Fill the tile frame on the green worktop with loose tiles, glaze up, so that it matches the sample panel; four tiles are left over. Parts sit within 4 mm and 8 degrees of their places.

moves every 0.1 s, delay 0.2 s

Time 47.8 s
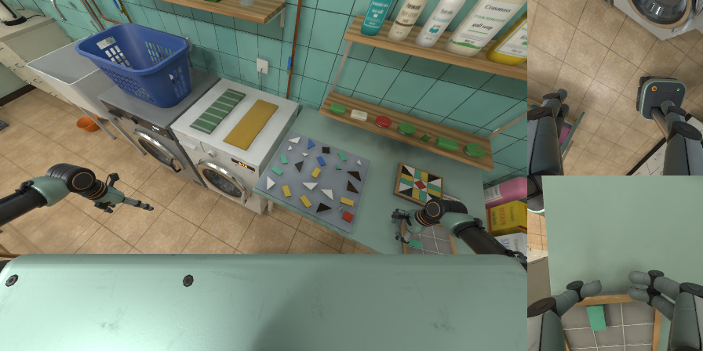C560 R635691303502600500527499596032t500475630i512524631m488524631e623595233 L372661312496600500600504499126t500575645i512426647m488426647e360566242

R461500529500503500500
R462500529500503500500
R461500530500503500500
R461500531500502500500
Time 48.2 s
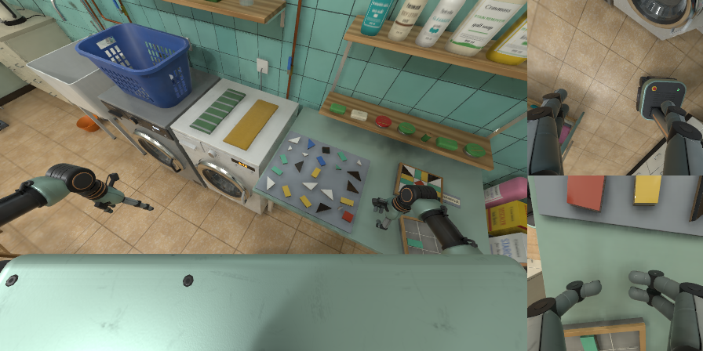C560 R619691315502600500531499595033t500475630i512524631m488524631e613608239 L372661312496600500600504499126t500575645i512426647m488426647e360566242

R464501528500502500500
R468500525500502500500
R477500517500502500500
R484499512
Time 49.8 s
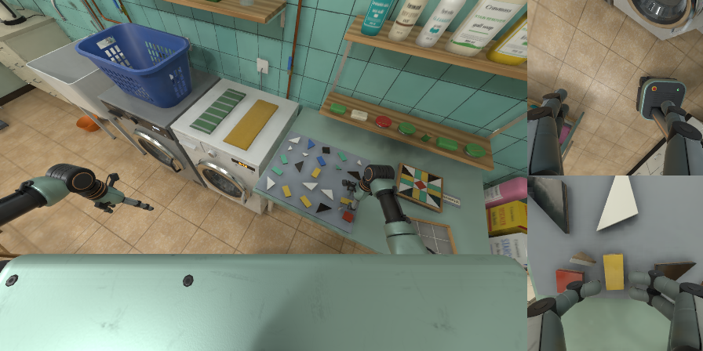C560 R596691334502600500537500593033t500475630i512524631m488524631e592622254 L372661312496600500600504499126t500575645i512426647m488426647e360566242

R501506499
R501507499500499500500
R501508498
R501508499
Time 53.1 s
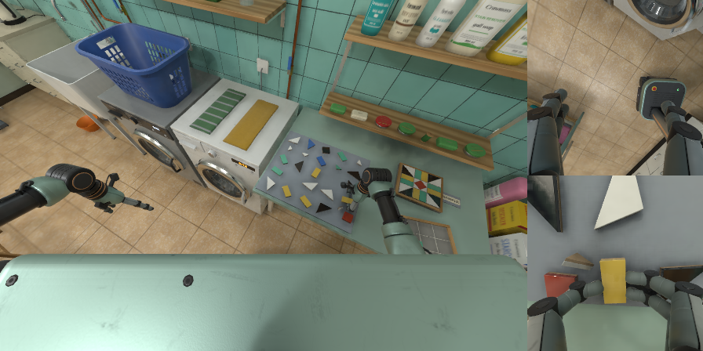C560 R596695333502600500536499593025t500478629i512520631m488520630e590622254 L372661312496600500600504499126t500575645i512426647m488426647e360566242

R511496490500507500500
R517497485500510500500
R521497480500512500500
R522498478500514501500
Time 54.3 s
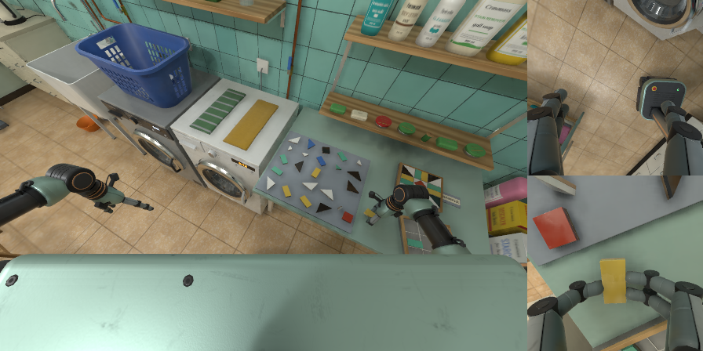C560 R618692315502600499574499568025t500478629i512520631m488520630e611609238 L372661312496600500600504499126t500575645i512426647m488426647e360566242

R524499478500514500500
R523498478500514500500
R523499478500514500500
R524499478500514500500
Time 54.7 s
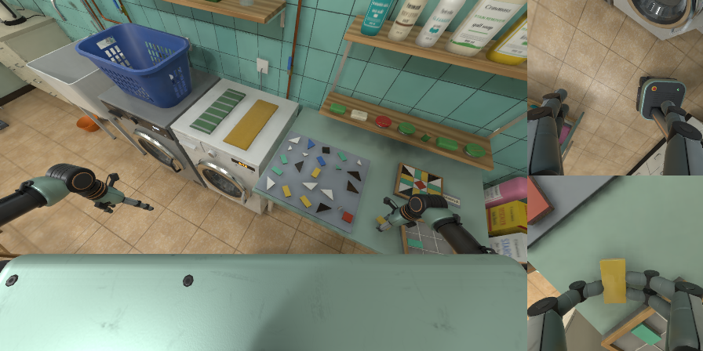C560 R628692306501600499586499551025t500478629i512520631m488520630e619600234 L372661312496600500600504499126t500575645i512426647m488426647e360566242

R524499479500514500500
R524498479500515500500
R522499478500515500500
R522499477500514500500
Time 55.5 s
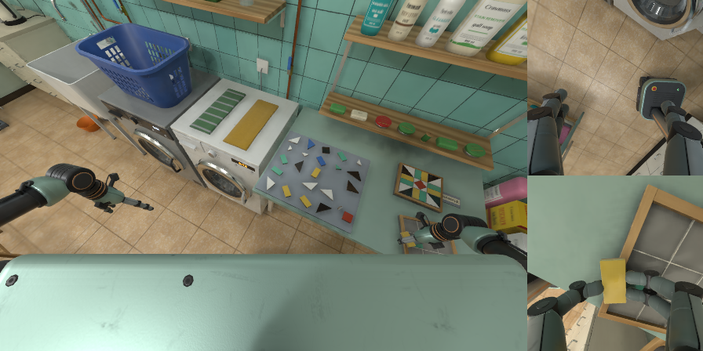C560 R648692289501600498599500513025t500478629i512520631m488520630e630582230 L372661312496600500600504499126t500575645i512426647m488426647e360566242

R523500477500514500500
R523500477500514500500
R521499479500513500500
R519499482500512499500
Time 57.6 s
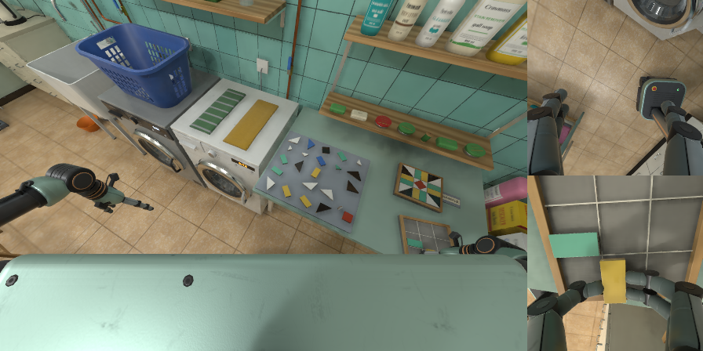C560 R666694273500600498597500477025t500478629i512520631m488520630e631578228 L372661312496600500600504499126t500575645i512426647m488426647e360566242

hold
R500501499
R500500499
hold
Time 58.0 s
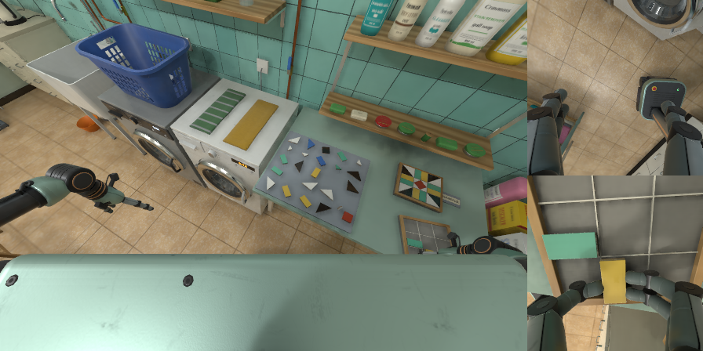C560 R666696273500600498597500477025t500478629i512520631m488520630e630581228 L372661312496600500600504499126t500575645i512426647m488426647e360566242

hold
hold
R500500500
R500501500
hold
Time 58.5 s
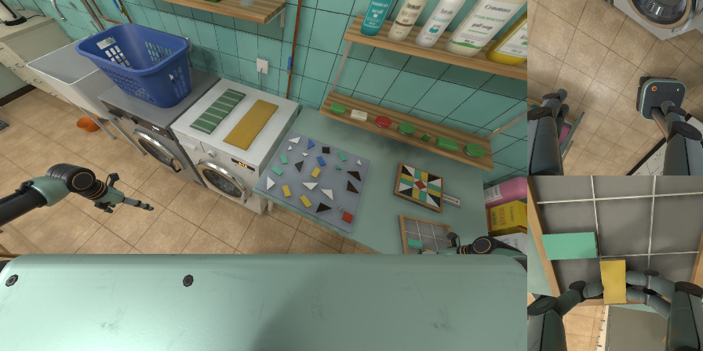C560 R666696273500600498597500477025t500478629i512520631m488520630e630581228 L372661312496600500600504499126t500575645i512426647m488426647e360566242

R500500499
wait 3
R499500500
hold
R499500499
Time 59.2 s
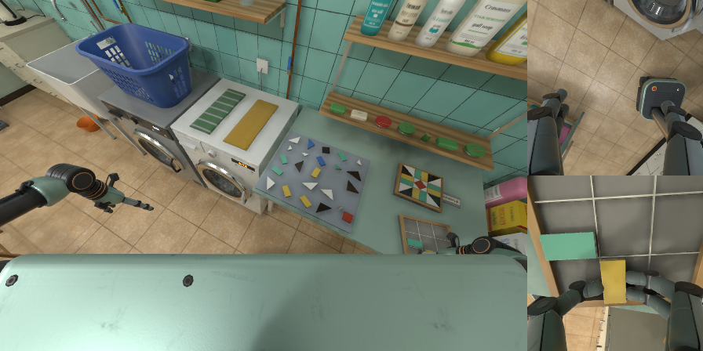C560 R666696273500600498597500477025t500478629i512520631m488520630e629582228 L372661312496600500600504499126t500575645i512426647m488426647e360566242

hold
hold
hold
hold
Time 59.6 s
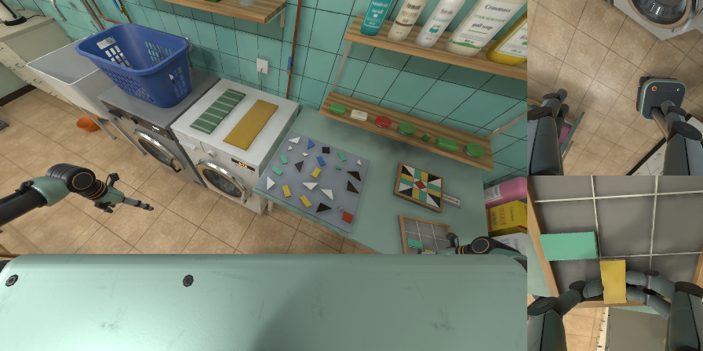C560 R665697273500600498597500477025t500478629i512520631m488520630e629582227 L372661312496600500600504499126t500575645i512426647m488426647e360566242

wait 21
R501499499
hold
hold
hold
Rt500502499i500499500m500499500
Rt500501500i500499500m500499500
Rt500498500i500502500m500502500
Rt500497500i500503500m500503500
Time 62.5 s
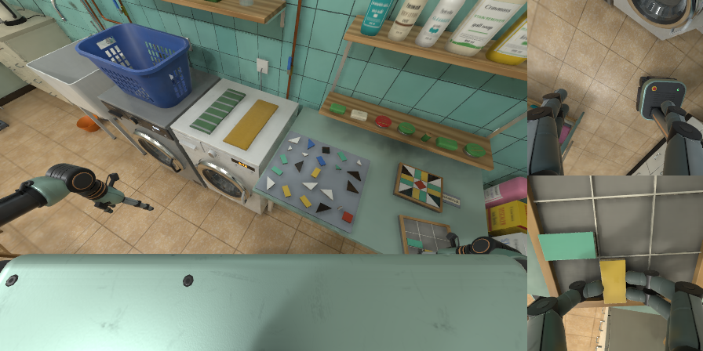C560 R666697273500600498597500477025t500478629i512520631m488520631e629582227 L372661312496600500600504499126t500575645i512426647m488426647e360566242

Rt500496500i500504500m500504500
Rt500496500i500505500m500505500
Rt500498500
hold
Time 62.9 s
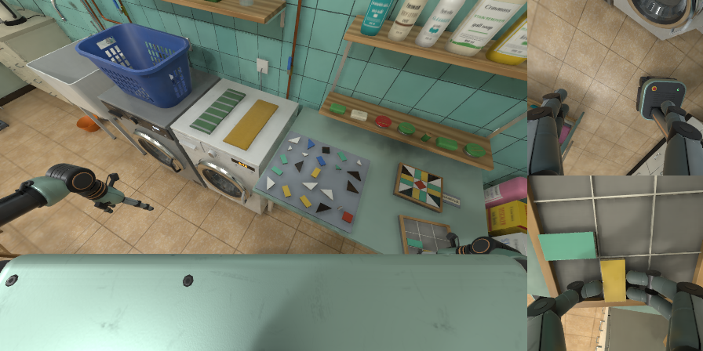C560 R666697273500600498597500477030t500475630i512522631m488522631e629582227 L372661312496600500600504499126t500575645i512426647m488426647e360566242

hold
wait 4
R500497500
R500495500
R500492500
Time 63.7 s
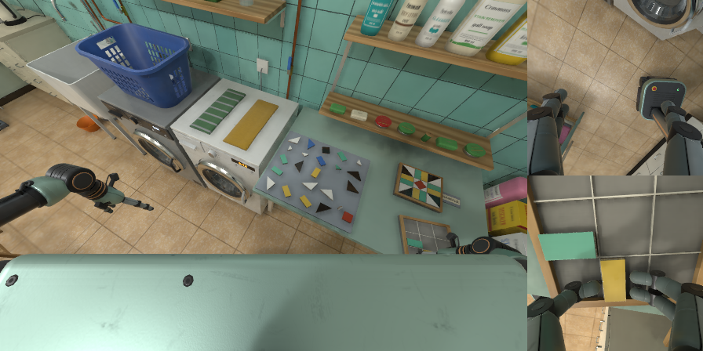C560 R666697273500600498597500477036t500473630i512526631m488526631e629582227 L372661312496600500600504499126t500575645i512426647m488426647e360566242

R500491499
R500490498
R500492499
R500493499
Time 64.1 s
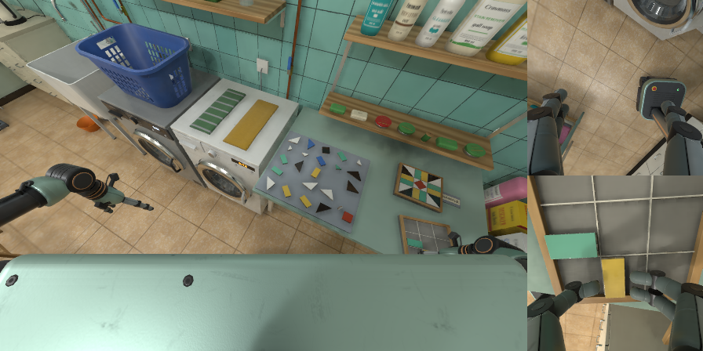C560 R666694273500600498597499477036t500473630i512526631m488526631e631578228 L372661312496600500600504499126t500575645i512426647m488426647e360566242

R499496500
hold
hold
R500499499
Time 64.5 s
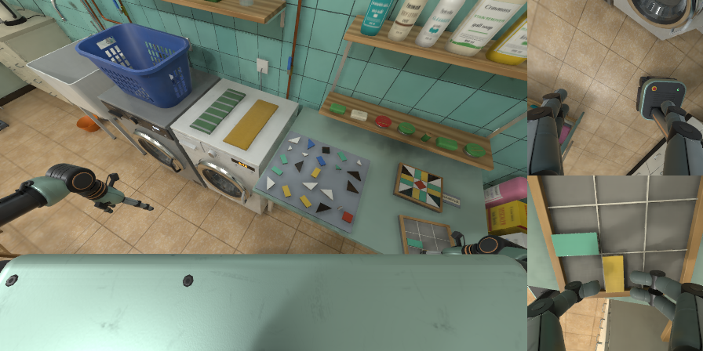C560 R666692273500600498597499477036t500473630i512526631m488526631e633574229 L372661312496600500600504499126t500575645i512426647m488426647e360566242

hold
R499498499500498500500
R498496500500496500500
R495494503500490500500
R489493508500481500500
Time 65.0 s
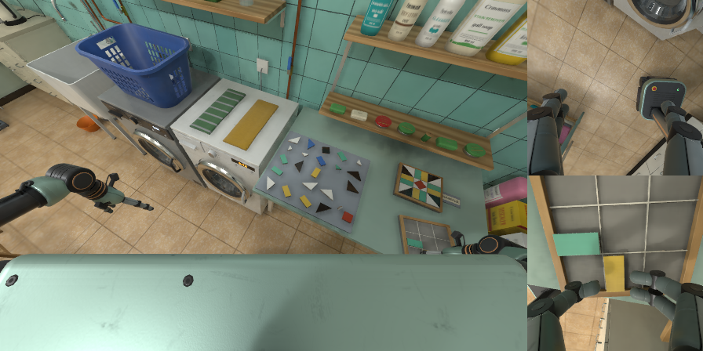C560 R666691273500600498598500478036t500473630i512526631m488526631e633573229 L372661312496600500600504499126t500575645i512426647m488426647e360566242

R484494512500472500500
R481496513500467500500
R480498513500465500500
R479498514500463500500
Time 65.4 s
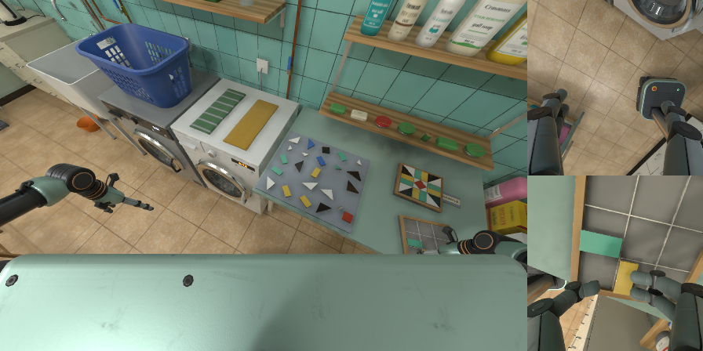C560 R660689277501600498600499508036t500473630i512526631m488526631e635569232 L372661312496600500600504499126t500575645i512426647m488426647e360566242

R479498514500463500500
R480497513500464500500
R480497514500464500500
R481498514500464500500
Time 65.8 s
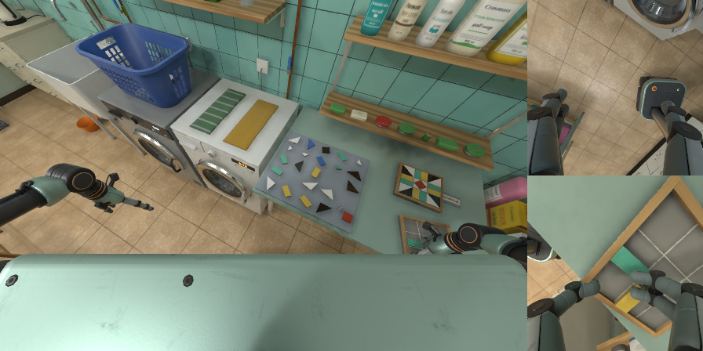C560 R651689283502600499583499556036t500473630i512526631m488526631e635569232 L372661312496600500600504499126t500575645i512426647m488426647e360566242

R481499514500464501500
R481499514500465501500
R480499515500463500500
R481499514501464500500
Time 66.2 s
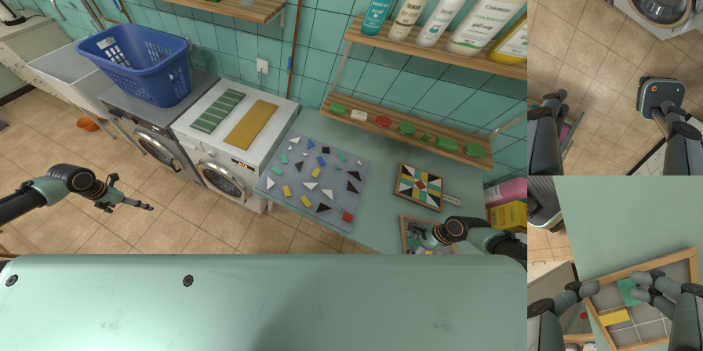C560 R642688288502600499545500589036t500473630i512526631m488526631e634573231 L372661312496600500600504499126t500575645i512426647m488426647e360566242

R482499514500464500500
R482499514500464500500
R481499515500463500500
R481499513500464500500
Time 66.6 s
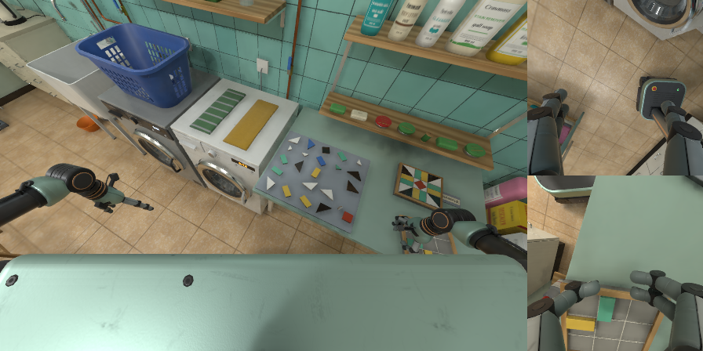C560 R634688293502600500495500600036t500473630i512526631m488526631e631580230 L372661312496600500600504499126t500575645i512426647m488426647e360566242

R480500513500464500500
R480500514500463500500
R480500515500463500500
R480499515500464500500
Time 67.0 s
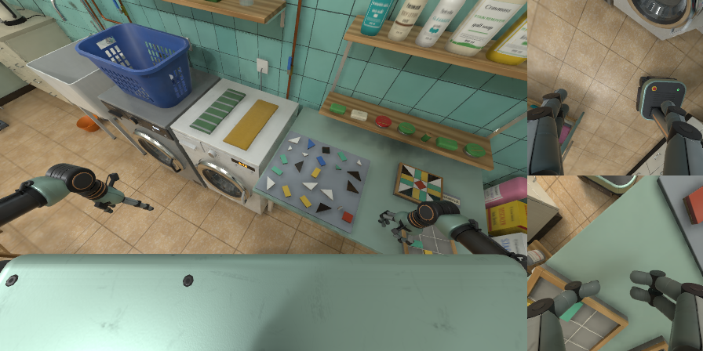C560 R626688297501600501447500585036t500473630i512526631m488526631e626589230 L372661312496600500600504499126t500575645i512426647m488426647e360566242

R480499514500464500500
R480500514501464500500
R480500513500463501500
R481500513500464500500
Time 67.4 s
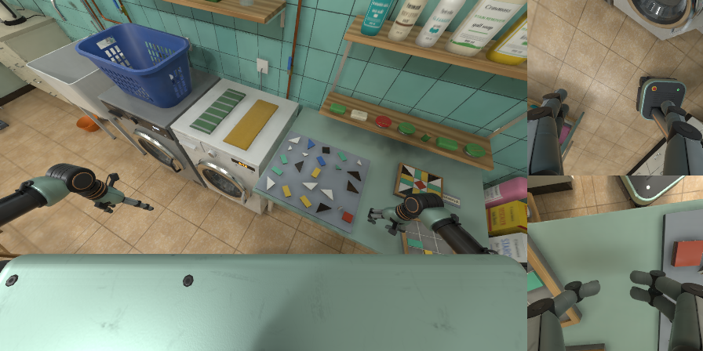C560 R619688303501600501412500547036t500473630i512526631m488526631e620598231 L372661312496600500600504499126t500575645i512426647m488426647e360566242

R480500513500464500500
R480500513500464500500
R481499513500464500500
R480499513500463500500
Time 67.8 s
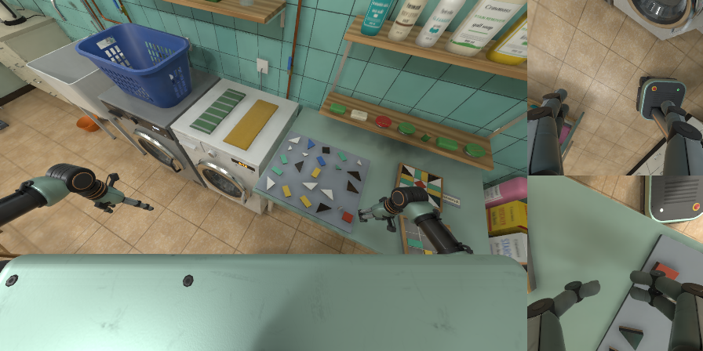C560 R612688308499600501400499498036t500473630i512526631m488526631e613607234 L372661312496600500600504499126t500575645i512426647m488426647e360566242

R480500514500464500500
R481500515500464500500
R480500515500463500500
R481500514500464500500
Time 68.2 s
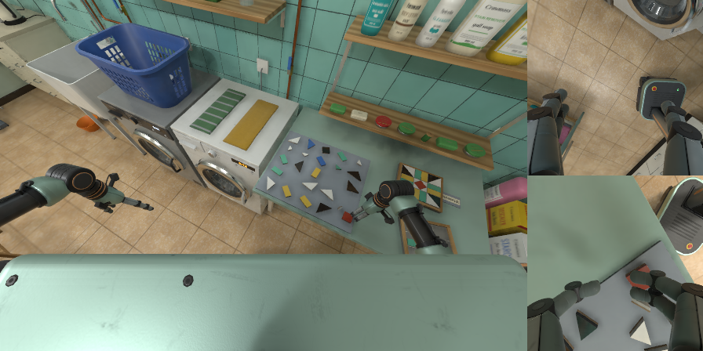C560 R605688314499600501414499449036t500473630i512526631m488526631e605614238 L372661312496600500600504499126t500575645i512426647m488426647e360566242

R481500513500466500500
R483500512500468500500
R487501509500474500500
R492501507501481501500
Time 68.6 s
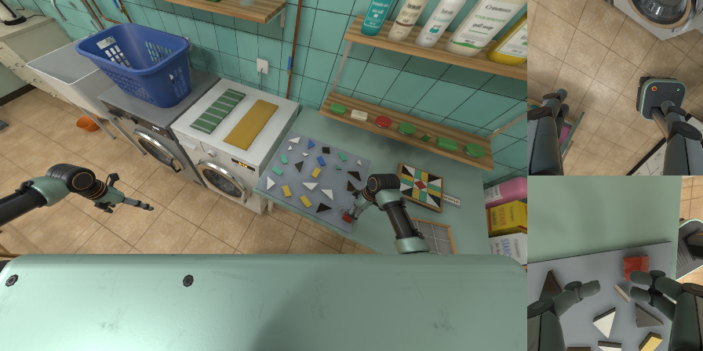C560 R598688321499600500449499414036t500473630i512526631m488526631e596620243 L372661312496600500600504499126t500575645i512426647m488426647e360566242

R496501503500490500500
R499500500500496500500
hold
hold
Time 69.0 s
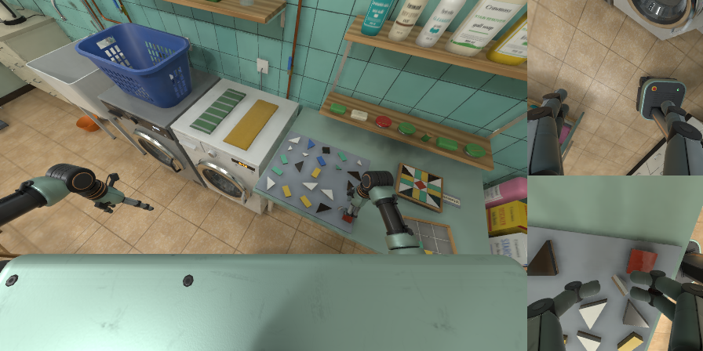C560 R595689324498600499470499404036t500473630i512526631m488526631e592622246 L372661312496600500600504499126t500575645i512426647m488426647e360566242

hold
hold
hold
R501500499
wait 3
R501501499
R500503498
R500505498
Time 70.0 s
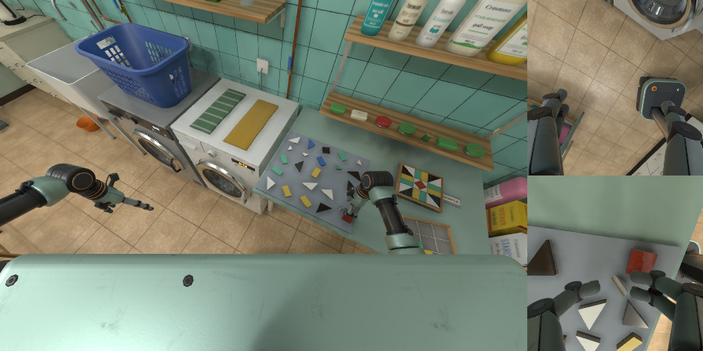C560 R595689324498600500471499404036t500473630i512526631m488526631e592622246 L372661312496600500600504499126t500575645i512426647m488426647e360566242

R500507499
R501508500
R501508499
R501507499
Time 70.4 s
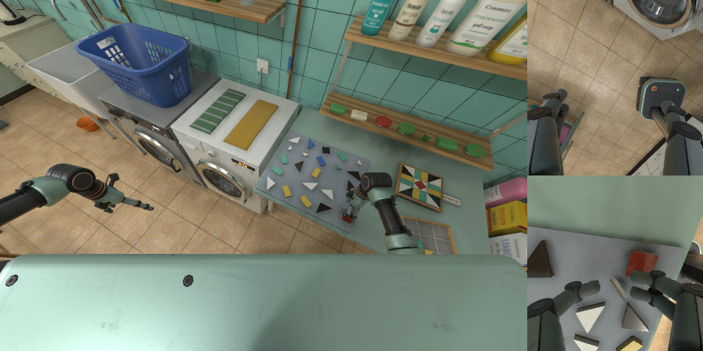C560 R595691324498600500471499404036t500473630i512526631m488526631e591623246 L372661312496600500600504499126t500575645i512426647m488426647e360566242

R500506499
R500504500
R499502501
R499500502
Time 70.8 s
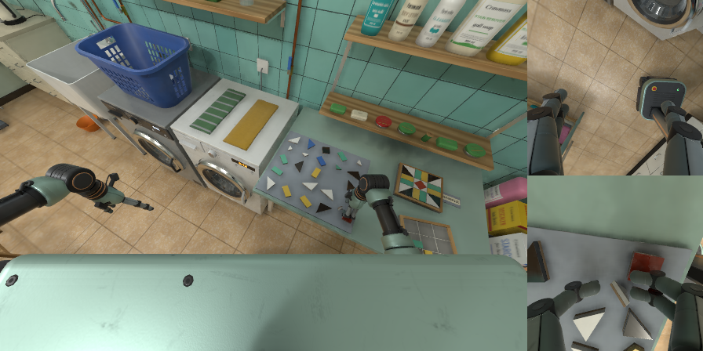C560 R595694324498600500471499404036t500473630i512526631m488526631e590623246 L372661312496600500600504499126t500575645i512426647m488426647e360566242

R498500503
R499499503
R499499502
R500499502
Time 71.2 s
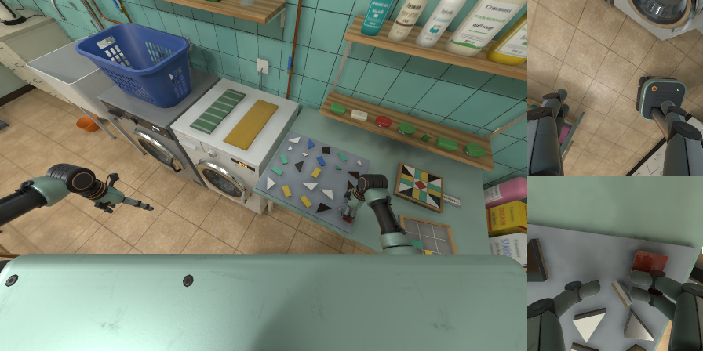C560 R595695325498600500471499404036t500473630i512526631m488526631e589624247 L372661312496600500600504499126t500575645i512426647m488426647e360566242

R499499502
R499499502
R499499501
R499498502
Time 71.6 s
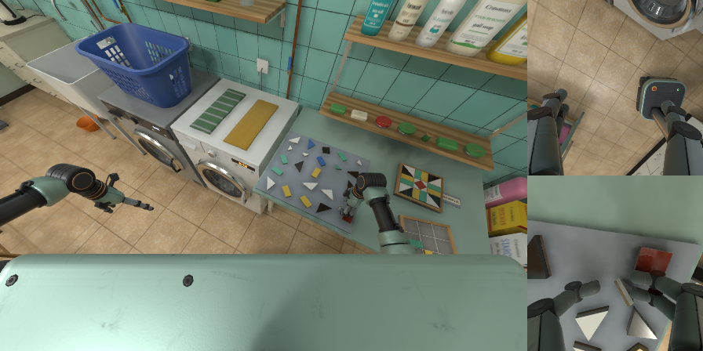C560 R594695326498600500471499404036t500473630i512526631m488526631e588624249 L372661312496600500600504499126t500575645i512426647m488426647e360566242

R499498502
R499498502
R498498502
R498498502
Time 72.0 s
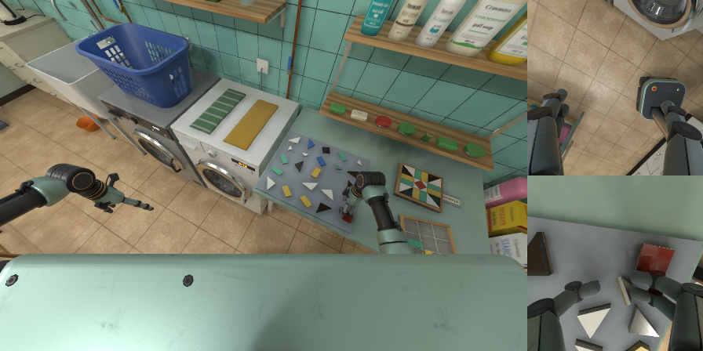C560 R594695327498600500471499404036t500473630i512526631m488526631e587624250 L372661312496600500600504499126t500575645i512426647m488426647e360566242

R499498502
hold
R500499501
hold
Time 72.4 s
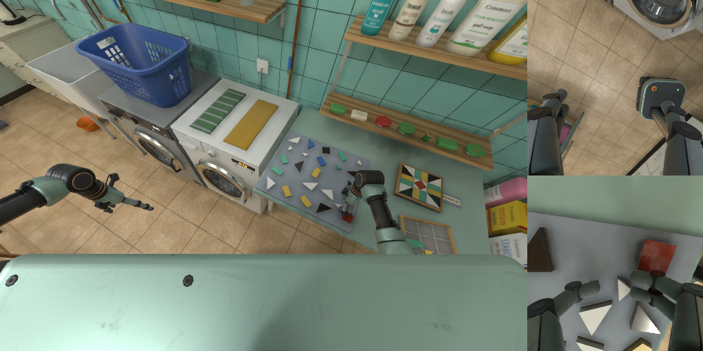C560 R593694328498600500471499404036t500473630i512526631m488526631e586624251 L372661312496600500600504499126t500575645i512426647m488426647e360566242

hold
hold
R499499499t500507500i500495500m500495500
R498500498
R496500497i500495500m500495500
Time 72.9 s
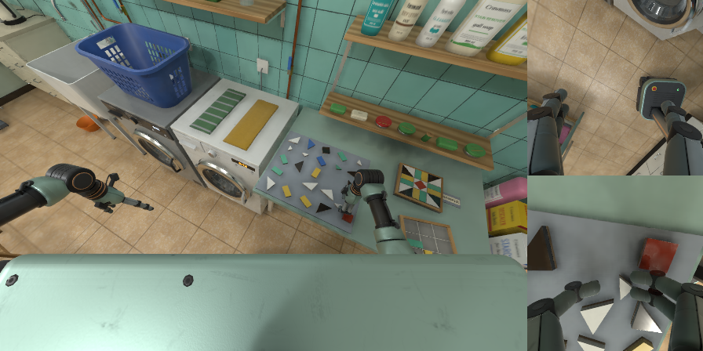C560 R592694329498600500471499404036t500473630i512526631m488526631e586624251 L372661312496600500600504499126t500575645i512426647m488426647e360566242

R494501497i500495500m500495500
R492501497i500496500m500496500
R492501496t500501500
R494500497t500498499i500499499m500499499
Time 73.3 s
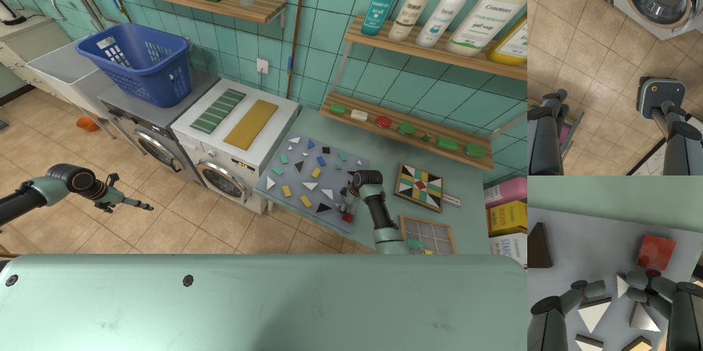C560 R591694328498600500471499404024t500480630i512521631m488521631e585625250 L372661312496600500600504499126t500575645i512426647m488426647e360566242

R497500498500499500500t500501499i500497499m500497499
Rt500499500i500499500m500499500
R500500499t500502499i500498499m500498499
Rt500502500i500501500m500501500
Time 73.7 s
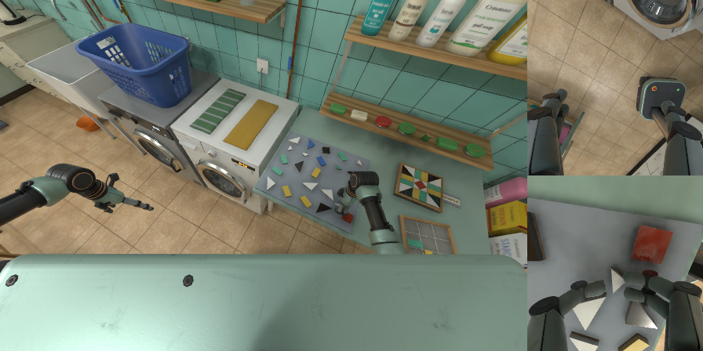C560 R588695327498600500471499404021t500479629i512518630m488518630e583626250 L372661312496600500600504499126t500575645i512426647m488426647e360566242

R500499499
Rt500501501m500501501
R500501498
R500503498
R500506498
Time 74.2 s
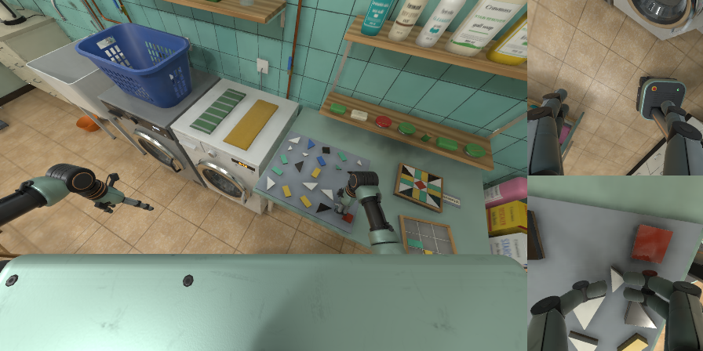C560 R588695327498600500471499404019t500482629i512518630m488518630e583626250 L372661312496600500600504499126t500575645i512426647m488426647e360566242

R500507499
R501507500
R501505500
R501503499
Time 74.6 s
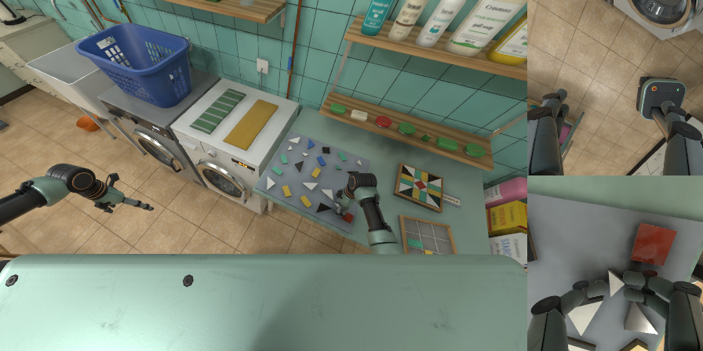C560 R588697327498600500471499404019t500482630i512518630m488518631e582626249 L372661312496600500600504499126t500575645i512426647m488426647e360566242

hold
hold
Rt500505500i500496501m500495500
hold
Ri500495500m500495500
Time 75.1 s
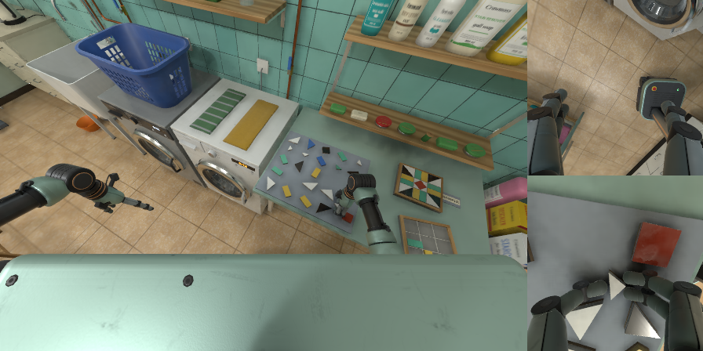C560 R588699327498600500471499404019t500482630i512518630m488518631e582626250 L372661312496600500600504499126t500575645i512426647m488426647e360566242

R500500499t500503500i500495500m500495500
Rt500503500i500495500m500495500
Rt500498500i500500499m500495500
Rt500500499i500499499m500499499
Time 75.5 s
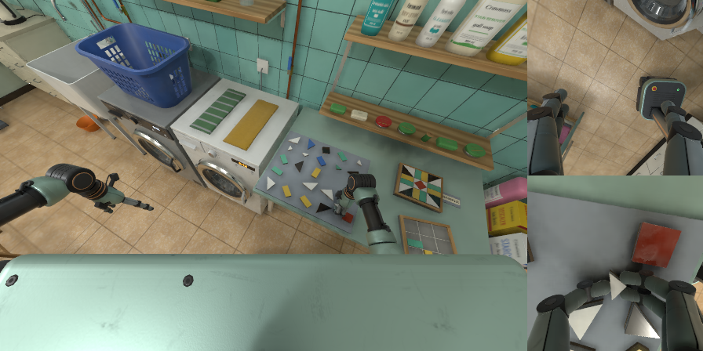C560 R588699327498600500471499404010t500486630i512513631m488513631e582626250 L372661312496600500600504499126t500575645i512426647m488426647e360566242

Rt500502498i500498498m500498498
hold
Rm500499500
Ri500498500m500499500
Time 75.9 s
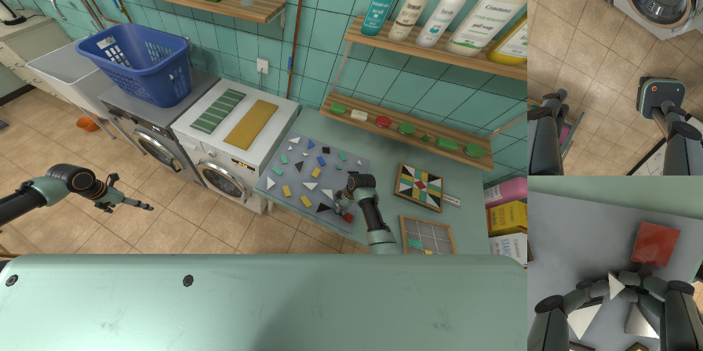C560 R588699327498600500471499404009t500486629i512512630m488511630e581626250 L372661312496600500600504499126t500575645i512426647m488426647e360566242

R501499499
R501498500
R501495500
R501492499i500497499m500498499
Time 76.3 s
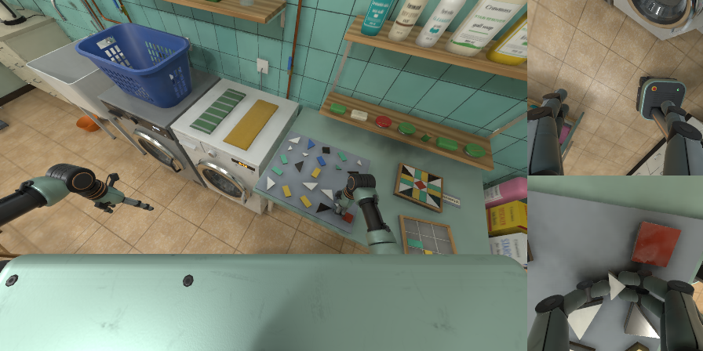C560 R588699327498600500471499404008t500486629i512512631m488511631e582626250 L372661312496600500600504499126t500575645i512426647m488426647e360566242

R501490498
R501489498
R502490498
R504493497500501500500
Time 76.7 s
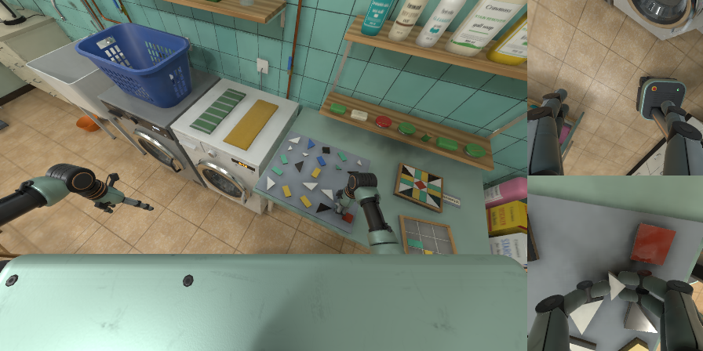C560 R588696327498600500471499404008t500486629i512512631m488511631e582626249 L372661312496600500600504499126t500575645i512426647m488426647e360566242

R508496494500502500500
R514497491500504500500
R519498489500505501500
R522498487500505501500
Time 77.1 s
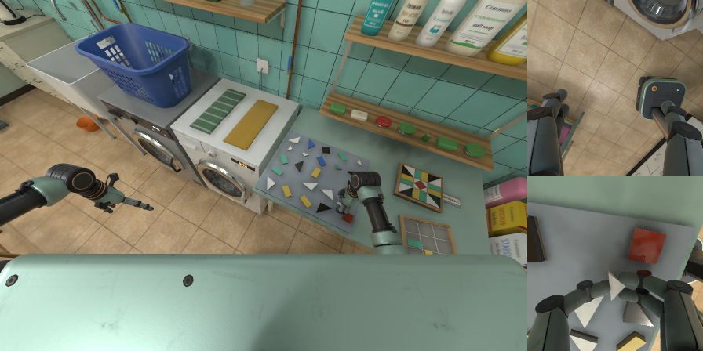C560 R589693326499600500470499405008t500486629i512512631m488511631e585625248 L372661312496600500600504499126t500575645i512426647m488426647e360566242

R523499486500506500500
R524498486500506500500
R524498487500506500500
R523499488500506500500
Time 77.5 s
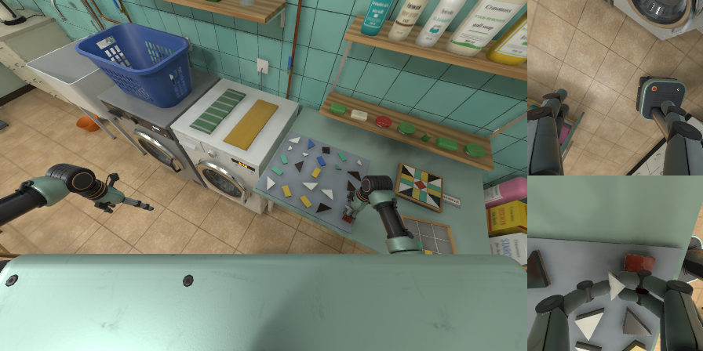C560 R597693321498600500463499407008t500486629i512512631m488511631e593622244 L372661312496600500600504499126t500575645i512426647m488426647e360566242

R523500487500506500500
R523499486500506500500
R523499485500506500500
R523499486501506500500
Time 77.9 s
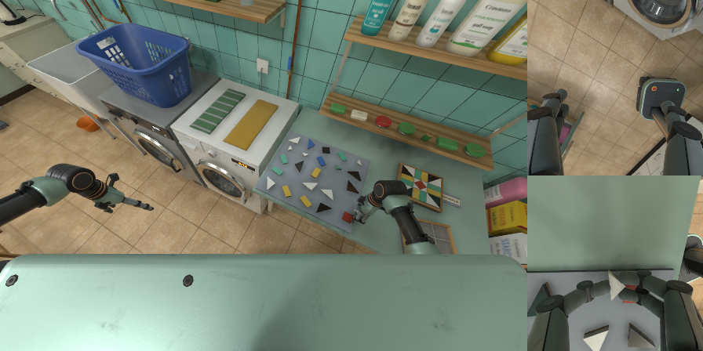C560 R607692316498600500455499411008t500486629i512512631m488511631e602617240 L372661312496600500600504499126t500575645i512426647m488426647e360566242

R524499486500506500500
R523499487500506500500
R524499487500506500500
R523500486500506500500
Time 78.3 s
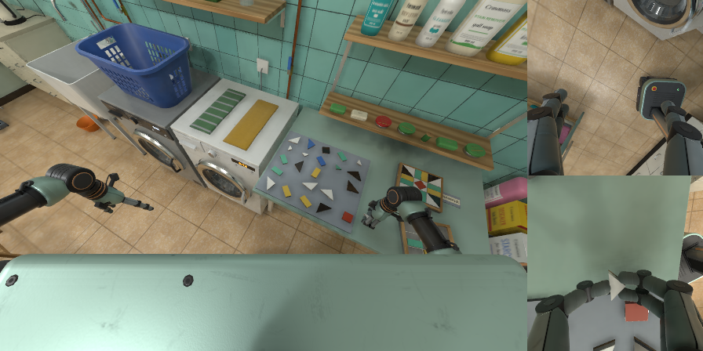C560 R616692310498600500448499415008t500486629i512512631m488511631e610610236 L372661312496600500600504499126t500575645i512426647m488426647e360566242

R524501486500506500500
R524501486500506500500
R524499486500506500500t500502500i500497498
R524499486500506500500
